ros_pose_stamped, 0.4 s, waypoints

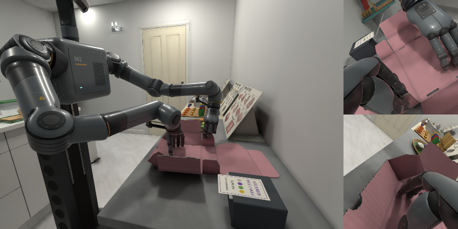R 484 36 18, 1 1 -100, 2 100 1, 83, tips 16 -2 125, 28 93 126, 6 101 124, -17 99 121. L 631 130 63, -14 -1 -99, -4 100 0, 0, tips 17 -36 124, 24 -53 125, 6 -53 125, -13 -40 67. Base. Camera 638 -621 362, -23 94 -25, 97 23 -2
right_pose: {position: {x: 0.4841, y: 0.0356, z: 0.0180}, orientation: {x: 0.010, y: 1.000, z: 0.007, w: 0.004}}
right_gripper: {position: 0.0828}
right_thumb: {thumb_x: 0.0162, thumb_y: -0.0022, thumb_z: 0.1248}
right_index: {index_x: 0.0278, index_y: 0.0935, index_z: 0.1260}
right_middle: {middle_x: 0.0056, middle_y: 0.1008, middle_z: 0.1245}
right_ring: {ring_x: -0.0173, ring_y: 0.0994, ring_z: 0.1212}
left_pose: {position: {x: 0.6312, y: 0.1297, z: 0.0626}, orientation: {x: 0.018, y: -0.998, z: 0.003, w: 0.068}}
left_gripper: {position: 0.0000}
left_thumb: {thumb_x: 0.0168, thumb_y: -0.0364, thumb_z: 0.1241}
left_index: {index_x: 0.0240, index_y: -0.0527, index_z: 0.1251}
left_middle: {middle_x: 0.0056, middle_y: -0.0531, middle_z: 0.1251}
left_ring: {ring_x: -0.0131, ring_y: -0.0402, ring_z: 0.0671}
base: {forward: 0.0000, left: 0.0000, turn_left: 0.000}

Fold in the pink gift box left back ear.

right_pose: {position: {x: 0.4839, y: 0.0345, z: 0.0075}, orientation: {x: 0.009, y: 1.000, z: 0.005, w: -0.001}}
right_gripper: {position: 0.0681}
right_thumb: {thumb_x: 0.0173, thumb_y: 0.0066, thumb_z: 0.1257}
right_index: {index_x: 0.0278, index_y: 0.0905, index_z: 0.1260}
right_middle: {middle_x: 0.0056, middle_y: 0.0967, middle_z: 0.1245}
right_ring: {ring_x: -0.0177, ring_y: 0.0986, ring_z: 0.1210}
left_pose: {position: {x: 0.6334, y: 0.1309, z: 0.0615}, orientation: {x: 0.018, y: -0.997, z: 0.003, w: 0.069}}
left_thumb: {thumb_x: 0.0217, thumb_y: -0.0717, thumb_z: 0.1058}
left_index: {index_x: 0.0220, index_y: -0.0325, index_z: 0.1156}
left_middle: {middle_x: 0.0056, middle_y: -0.0367, middle_z: 0.1147}
left_ring: {ring_x: -0.0131, ring_y: -0.0402, ring_z: 0.0619}
base: {forward: 0.0001, left: 0.0000, turn_left: 0.001}
